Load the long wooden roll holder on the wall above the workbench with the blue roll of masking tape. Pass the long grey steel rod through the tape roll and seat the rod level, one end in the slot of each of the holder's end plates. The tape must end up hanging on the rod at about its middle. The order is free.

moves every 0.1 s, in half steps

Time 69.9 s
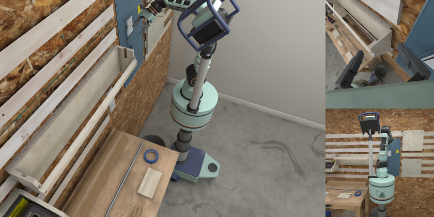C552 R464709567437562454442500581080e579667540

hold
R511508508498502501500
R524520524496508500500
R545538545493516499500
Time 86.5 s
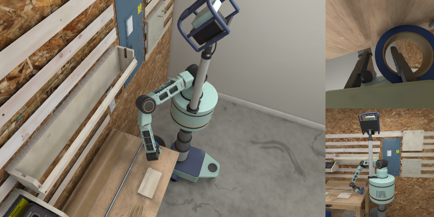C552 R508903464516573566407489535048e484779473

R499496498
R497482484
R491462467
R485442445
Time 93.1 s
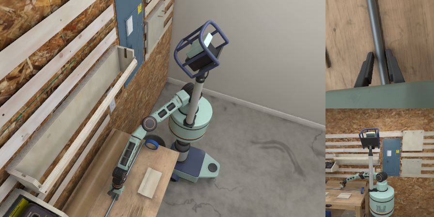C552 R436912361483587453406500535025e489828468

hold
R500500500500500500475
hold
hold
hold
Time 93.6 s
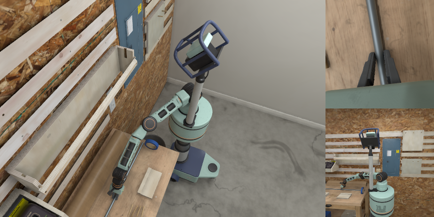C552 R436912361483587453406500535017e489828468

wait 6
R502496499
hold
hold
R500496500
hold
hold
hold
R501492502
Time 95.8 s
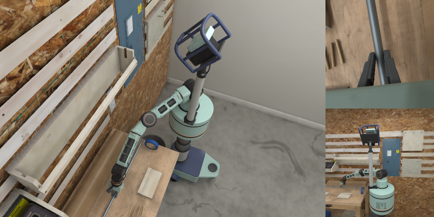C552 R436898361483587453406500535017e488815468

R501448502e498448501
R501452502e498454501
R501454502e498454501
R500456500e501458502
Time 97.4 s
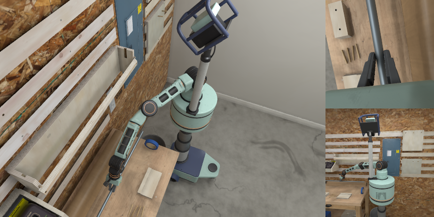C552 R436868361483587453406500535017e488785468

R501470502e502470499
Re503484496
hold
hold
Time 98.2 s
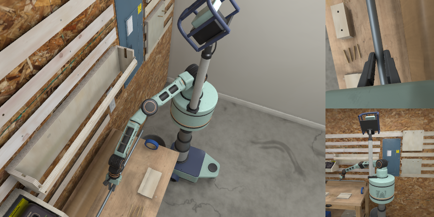C552 R436866361483587453406500535017e489782468

R500492480498502514500
R499490470497504521500
R500490467498504525500
R498488468499506527500
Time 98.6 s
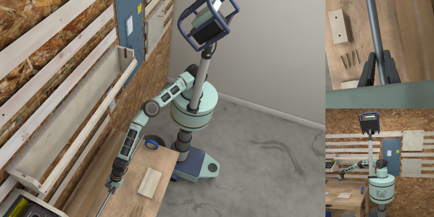C552 R435865356471583453408489538017e491780465

R498488468499504527500
R498486468497504526500
R502488471497504526500
R503486479496506524500
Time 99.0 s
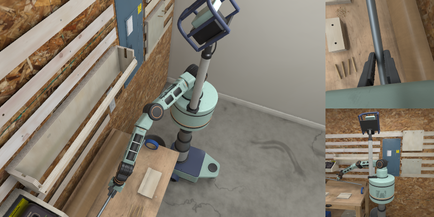C552 R435864351457577452412476541017e497779459

R508486488497506521500
R509486496493506519500
R512488503492506515500
R513488509492506512500
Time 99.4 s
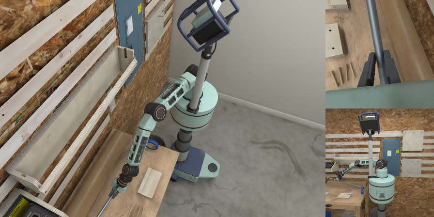C552 R436862350447569451416469545017e500774455

R517490512492506511500
R513490514493506510500
R512490512493506510500e526464479
R509492509e522474481
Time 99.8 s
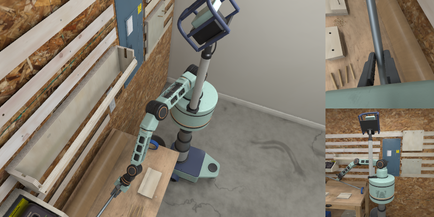C552 R438861352442564449420466549017e502767453

R506492504497502504500e517482485
R504494503
hold
hold
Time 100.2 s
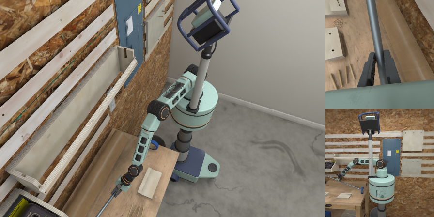C552 R438861352441563449420466550017e505765451

hold
R513504518497498495500
R524514537496496491500
R537530560497496488500
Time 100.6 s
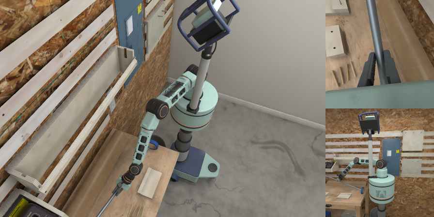C552 R441862355444564447419469549017e503763453

R546544571502496490500
R557562579511498495500
R563576583519498502500
R567584588523498507500
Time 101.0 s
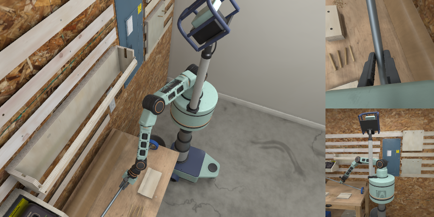C552 R450873369446568450417468546017e497760458

R567586592526496508500
R567578597525496506500e508510489
R567572601525494506500e507506492
R568560607522494505500e505498496
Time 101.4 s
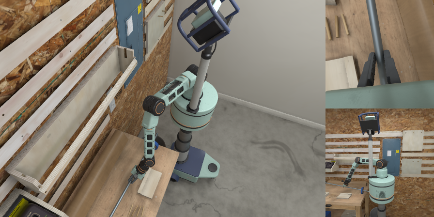C552 R461887385444572458418458539017e498762457

R568552612521494503500
R566538617519494502500
R564530623518494500500
R560518624513494500500
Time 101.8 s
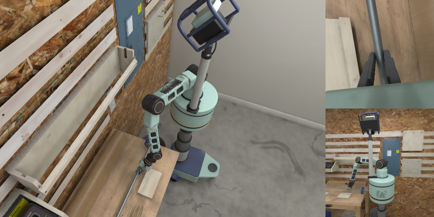C552 R472894404445575464417454531017e496761459

R557510628511496499500e480482523
R554504629505498497500e472486531
R550500631505500496500e469492537
R547498630502500495500e458496548
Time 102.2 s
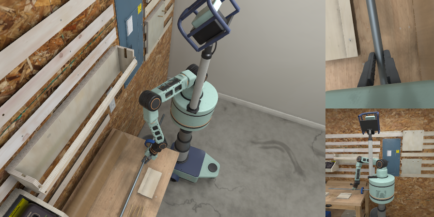C552 R481895426446577465416454528017e491758464

R543498626499500494500e462504546
R538498610499500494500
R531498591
R526498570
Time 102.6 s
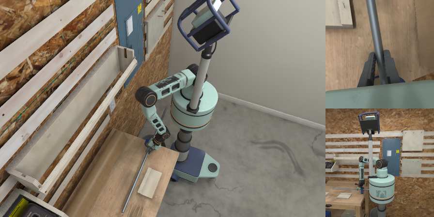C552 R487895444449578464414457528017e485759472

R519498555
R512498536
R507498519
hold
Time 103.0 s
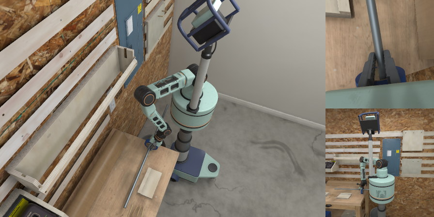C552 R489895450449578465414457528017e483760474

hold
hold
R498476501e503478501
R490456502e503454505
R459442502e497432521
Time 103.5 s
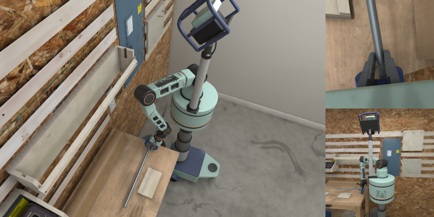C552 R488892450449578465414457528017e483758475

R425440504499502498500e490422540
R396436504498504496500e485410558
R391424502497504495500e487400568
R409404494497504493500e504386560
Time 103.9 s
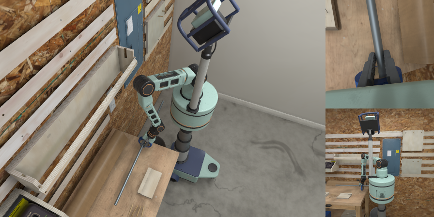C552 R474882450450579465414458529017e481743483

R431384488497502493500
R450370482496502491500
R459366479496502491500
R465364477495502489500
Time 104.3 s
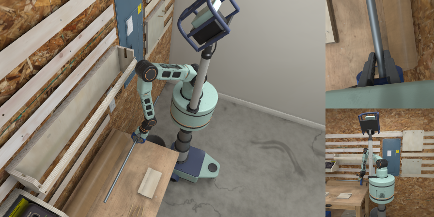C552 R463862448454581465412464531017e486721492

R465364477493502490500e561382546
R467364476493500490500
R465364477495500489500
R468364478495500489500
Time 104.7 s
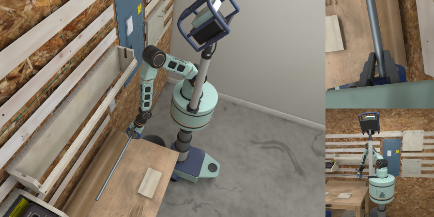C552 R457840444459583463410471533017e496702499

R467364476495500489500
R470362474495502489500
R472362473495500489500
R472362473495500489500
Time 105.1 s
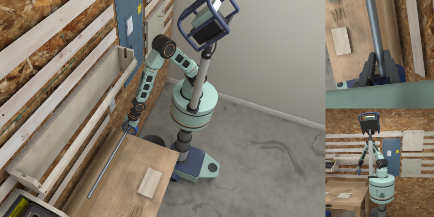C552 R452817440465585461408478534017e510688504

R472362473495500489500
R474362472493502490500e559460512
R476362472493500490500e551468514
R478362473495500489500e540474515
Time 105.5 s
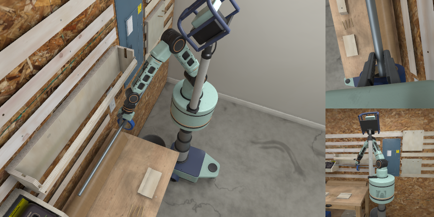C552 R447794435471586459407485535017e521681506

R477362473495500489500
R478360473494500487500
R478362471495500489500
R477360473494500492500
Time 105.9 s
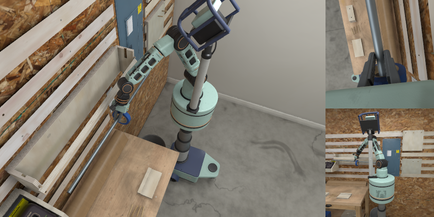C552 R443771430477587457406493535017e526678507

R472362478496500495500
R459364488499500503500
R447368500503500512500
R432374514507500525500
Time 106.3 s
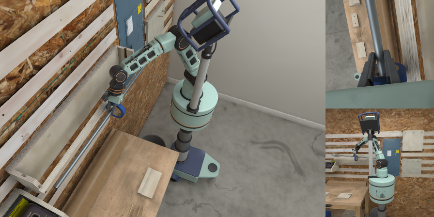C552 R437749427478587456406493535017e527677507

R417382525512500534500
R400400536515500542500
R386422544516502543500
R377452548516502543500
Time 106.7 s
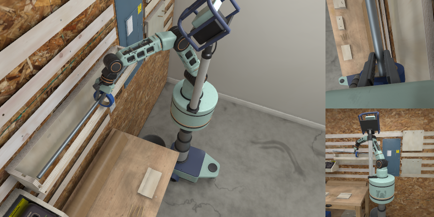C552 R421731432459584463410471533017e525679505

R379476548514500540500
R405502538513496532500
R437518525507496521500
R469520514505498511500
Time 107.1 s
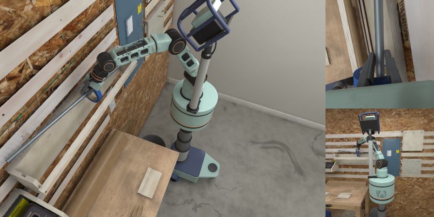C552 R403730439443576469418452532019e520682504

hold
hold
R498498505
hold
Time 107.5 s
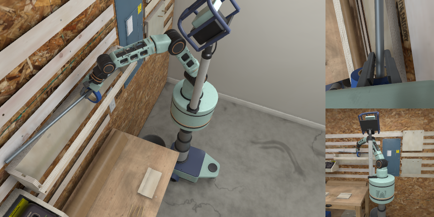C552 R402732439442576469419450531019e520682503

hold
hold
hold
hold
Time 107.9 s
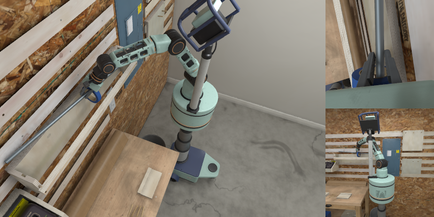C552 R402732439442576469419451531019e520682503

hold
hold
hold
hold
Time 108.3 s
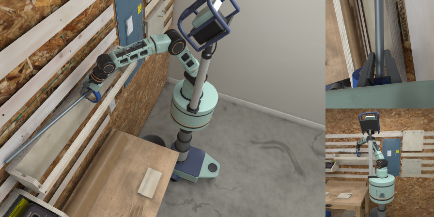C552 R402732439442576469419451531019e520682503

hold
hold
hold
hold
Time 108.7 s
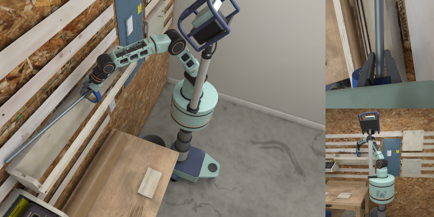C552 R402732439442576469419451531019e520682503

hold
hold
R500496504499504503500
R502494504495508503500
R504492503493512503500
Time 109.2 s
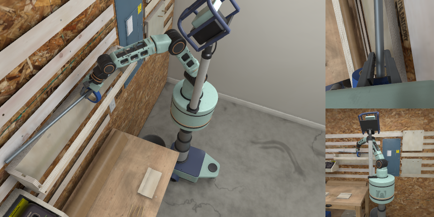C552 R402732439441575470420450533019e521682503

R505490502493514503500
R504492500495514503500
R508484498495514503500
R508466498
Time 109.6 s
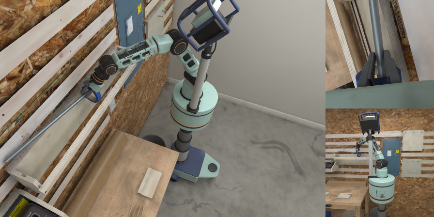C552 R403731439437573472424451542017e523681502

R507446501
R507432501
R504436500500498500500
R500470500504492500500
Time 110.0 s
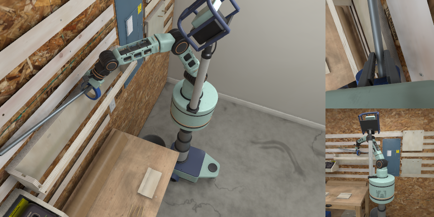C552 R404721439437572473425451544017e524680502

R498510501506486499500
R496540502508482498500
R495550503508482498500
R495548504508482498500
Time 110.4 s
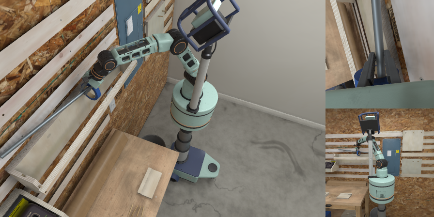C552 R403725439439574471422450537018e522681503

R499542503508484498500
R498530505
R498516505504494498500
hold
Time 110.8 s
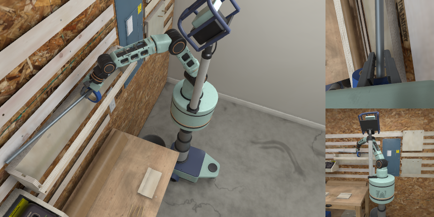C552 R403731439442575469419450530018e520682503

hold
hold
hold
Re489502514
Re483502525
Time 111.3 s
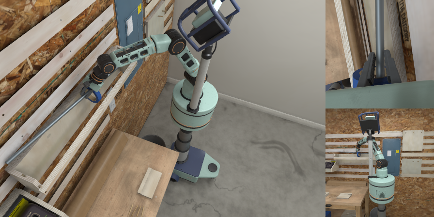C552 R403732439442575469419450530018e520682504

Re478502534
Re477504537
Re476504538
Re473506537
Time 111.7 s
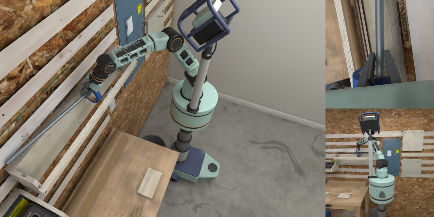C552 R403732439442576469419450530018e516682510

Re473506537
Re471508538
Re471510538
Re469512539
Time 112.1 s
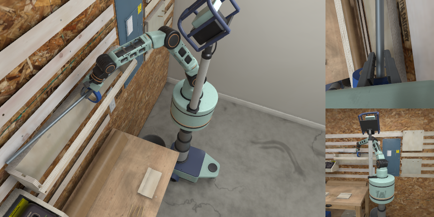C552 R403732439442576469418450530018e512683516

Re469514537
Re467518538
Re465520538
Re462524537
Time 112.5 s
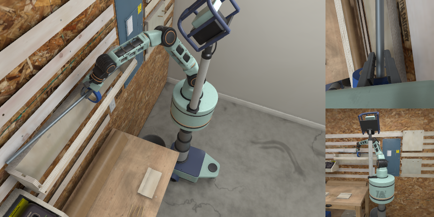C552 R403732439443576469418450530018e507686522

Re460526538
Re460528536
R497496504e458532537
Re455536536
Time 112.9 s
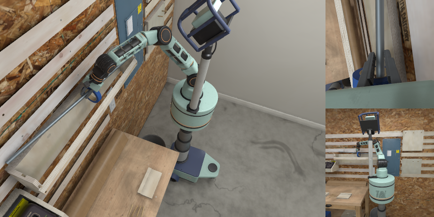C552 R403732439443576469418450530018e501690528

Re452542535
Re451544532
Re452548529
Re450554525
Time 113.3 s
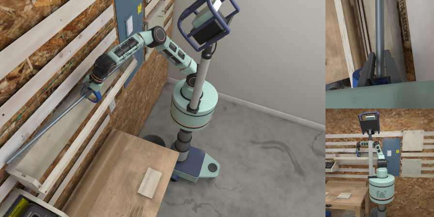C552 R403732439443576469418450530018e493697533

Re449558524
Re449562519
Re449566515
Re451568508
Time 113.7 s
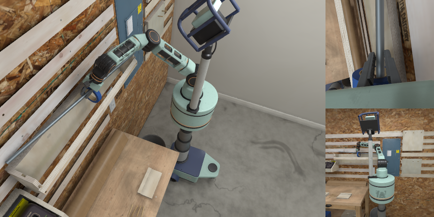C552 R403732439442576469418450530018e485707537

Re451572503
R501498497501498502500e446588492
R506498493500502504500e432626477
R505498502495508504500e426658459
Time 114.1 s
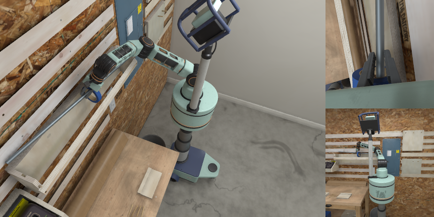C552 R403731439442575469419449529018e476721536

R503496507493516503500e437664445
R501498517491520504500e455640437
R500504515494522505500e474608444
R465516505503496496500e509470515
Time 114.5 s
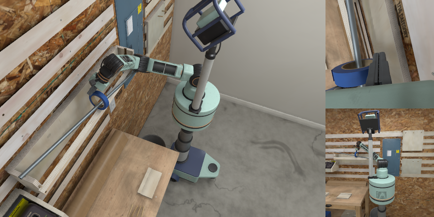C552 R407729440437572471424449539000e468745527

R475500494
R472496493e520418539
R472496493
hold
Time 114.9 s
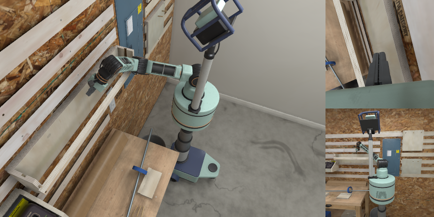C552 R407730440437572471424449539000e467746526

R474510501
R474510501499500498500
hold
R479520492501496497500e503488505
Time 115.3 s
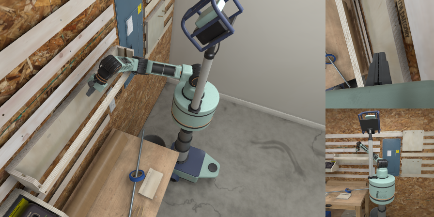C552 R407730439438572470422449536000e467746527

R485518478504490498500e509458515
R488516470506486499500e519428526
R491516462509482500500e529398535
R494516459511478499500e532390536
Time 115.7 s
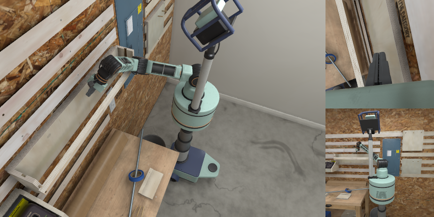C552 R407731439438573470422449536000e467746527

R496518453513476499500e551346547
R499518450513474499500e534386530
R501520446514472498500e566312551
R504522443e534384526
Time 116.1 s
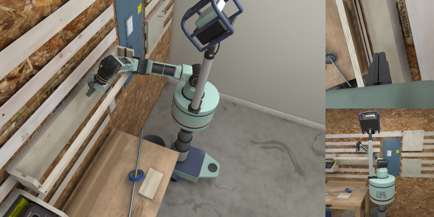C552 R407731439438573470422449536000e467746527

R507524439517470499500e579286551
R508524437e536380521
R511526433519468498500e586274548
R514528430519466498500e537378518
